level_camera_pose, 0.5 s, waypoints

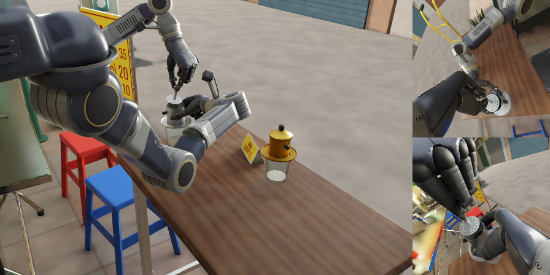R -89 500 1080, -87 47 14, 15 0 99, 49, tips 16 15 124, 24 79 126, 7 79 125, -10 43 56, -22 42 51. L -84 411 1071, -16 98 12, -76 -20 62, 0, tips 16 -36 124, 17 -50 125, 6 -45 63, -10 -43 56, -22 -42 51. Base. Camera 1437, 0 48 88, 100 0 0
R478625520413547514515500599049t500500500i500500500m500500500r500500500l500500500 L479603518484598512424480562000t500500500i500500500m500500500r500500500l500500500 B500500500

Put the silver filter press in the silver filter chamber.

R478626520413547515517500599034t501524496i499487498m500488497l501500501 L480609518484598512424480562000t502488496i502512495r500501500
